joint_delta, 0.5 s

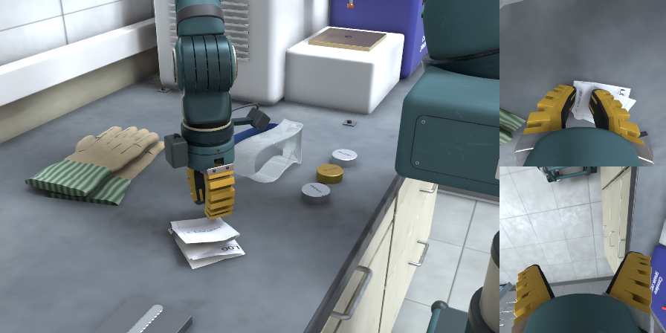R joints -34 50 -13 96 -11 45 33, 537 40 1043, 0 0 -100, 0 100 0, 87. L joints 86 48 -40 132 111 38 -74, -118 435 839, 0 0 -100, -58 -81 0, 22. Torso joints 205. Camera -680 81 1229, 79 41 -45, 46 -89 -1

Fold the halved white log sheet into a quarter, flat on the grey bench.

R499501500499500500501500 L504554515473544517483493
